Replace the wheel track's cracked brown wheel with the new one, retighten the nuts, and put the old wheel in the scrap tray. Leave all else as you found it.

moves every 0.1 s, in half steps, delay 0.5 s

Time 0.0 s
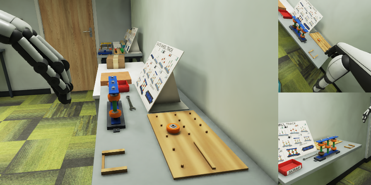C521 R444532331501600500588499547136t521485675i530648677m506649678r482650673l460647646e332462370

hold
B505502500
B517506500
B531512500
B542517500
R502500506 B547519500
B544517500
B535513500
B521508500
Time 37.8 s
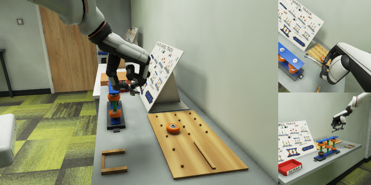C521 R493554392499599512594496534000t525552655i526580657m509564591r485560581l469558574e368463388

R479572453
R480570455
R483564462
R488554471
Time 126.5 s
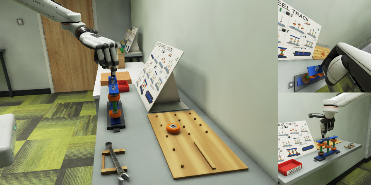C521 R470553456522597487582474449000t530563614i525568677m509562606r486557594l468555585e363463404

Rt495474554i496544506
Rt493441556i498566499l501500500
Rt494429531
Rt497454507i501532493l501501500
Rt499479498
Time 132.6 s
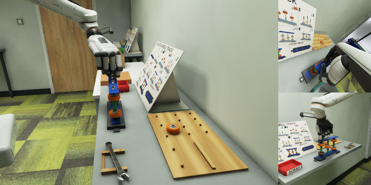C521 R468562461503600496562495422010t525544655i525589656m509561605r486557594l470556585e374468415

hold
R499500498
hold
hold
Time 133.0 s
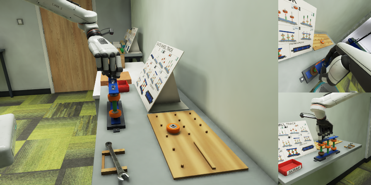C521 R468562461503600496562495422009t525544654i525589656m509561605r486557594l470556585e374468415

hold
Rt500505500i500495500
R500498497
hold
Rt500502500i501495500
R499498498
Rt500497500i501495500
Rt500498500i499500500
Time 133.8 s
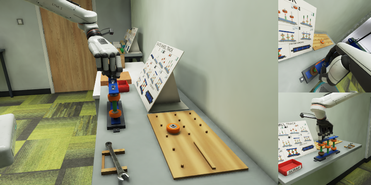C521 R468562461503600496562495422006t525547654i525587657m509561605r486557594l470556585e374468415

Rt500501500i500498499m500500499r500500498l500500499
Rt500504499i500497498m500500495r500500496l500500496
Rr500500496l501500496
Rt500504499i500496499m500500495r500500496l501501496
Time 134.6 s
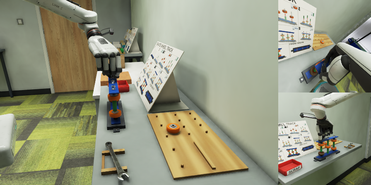C521 R469562461503600496562495422001t525549654i526581656m509561603r486557592l470556583e374468415

Rm500501496r499501497
hold
R499498498500494500500m500501499r499502498l500501499
R499498498500472500500
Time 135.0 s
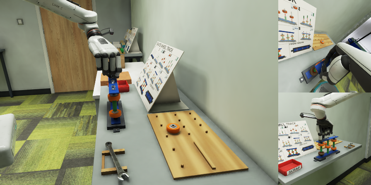C521 R469562461503600496562495422000t524550654i526580657m509562596r486557586l470557577e374468415

R500500497500452500500
R500500497501444502500
R500498497503440500500
R499500498502440499500
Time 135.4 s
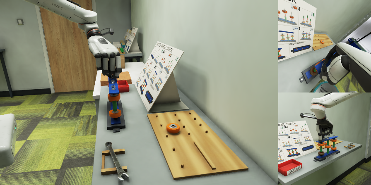C521 R469562461503600496562495422000t524550654i526580657m509562592r486558583l470558575e374468415

R499500498502442499500
R500500500503442500500
R500500500503442500500
R499500498503444500500
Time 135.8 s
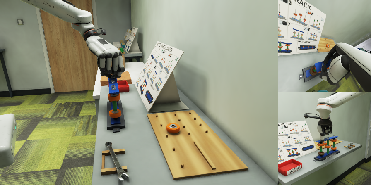C521 R469562461504600497583495444000t524550654i526580657m509563592r485559582l469559574e368465408

R497502500503448500500
R497502500502454499500
R497500500502462499500t501502499i501496498r500501499
R497500500503466500500
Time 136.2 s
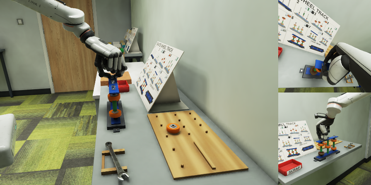C521 R469562461504600499599495486000t524551654i526581657m509563592r485559582l469559574e360463399

R499502498503466500500
R499502498503468500500
R497500500503468500500
R497500500503470500500
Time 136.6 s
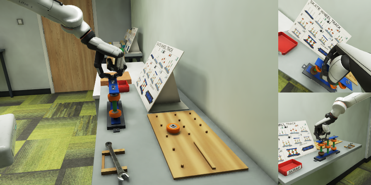C521 R470562461505600500596496529000t524551654i526581657m509563592r485559582l469559574e356462394

R497500500502480499500
hold
R497498500
R499498498501500502500
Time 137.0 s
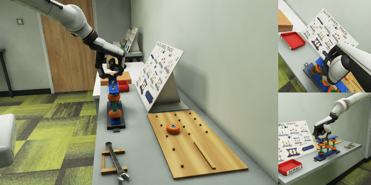C521 R470562462504600502585495552000t524551654i526581657m509563592r486560581l469559574e357462394

R499496498
R497492500
R497490500
R499488498
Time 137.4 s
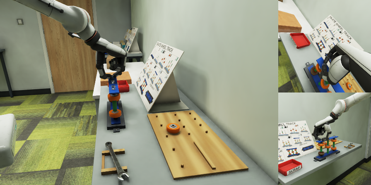C521 R470562462505600503578495562000t524551654i526581657m509563592r486560581l469559574e357462394

R499486498
R499484498
R500482500
R502484499
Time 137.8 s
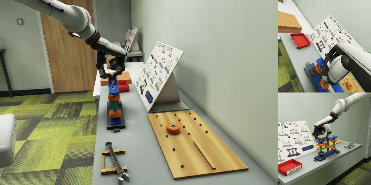C521 R470561462504600503578495562000t525551654i526581657m509563592r486560581l469559574e357462394

R500488497
hold
hold
hold
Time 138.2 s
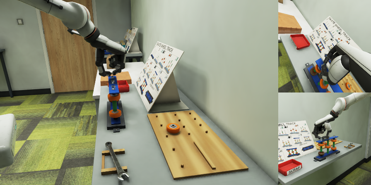C521 R470558462504600503578495562000t525550654i526581657m509563592r486560581l469559574e356462394

hold
R497490505500506500500
R494484512500514500500
R492492519499522498500
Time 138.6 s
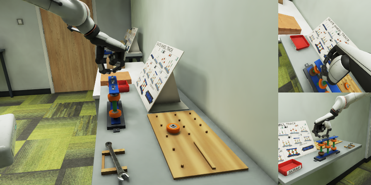C521 R470556462504600503578495562000t525550654i526581657m509563592r486560581l469559574e356462393

R491506525497528500500
R491512527498530501500
R489514529500530500500
R489514529499530498500
R489514529499532498500
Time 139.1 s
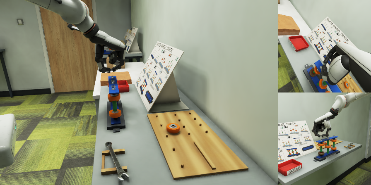C521 R469554463504600503582495558000t525550654i526581657m509563592r486560581l469559574e355462393

R489516531499534498500
R487522538499542498500
R486524547499552498500
R484528554499558498500
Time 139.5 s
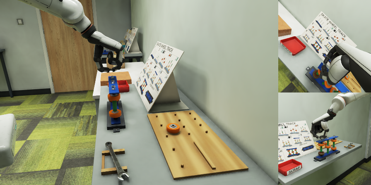C521 R468557469504600502592496538000t525550654i526581657m509563592r486560581l469559574e356462394

R482530558499562498500
R480536556497560500500
R481542550498554501500
R487562535498540501500
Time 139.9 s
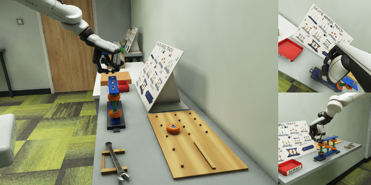C521 R465561476505600501599495511000t525550654i526581657m509563592r486560581l469559574e360463400

R492582519498524501500
R495592507500510503500
R497588500501502502500
R498570494
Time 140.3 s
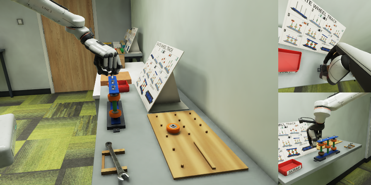C521 R462567489506600499594494466000t525550654i526581657m509563592r486560581l469559574e370467417

R499550496
R499532496
R498524497
R498512497
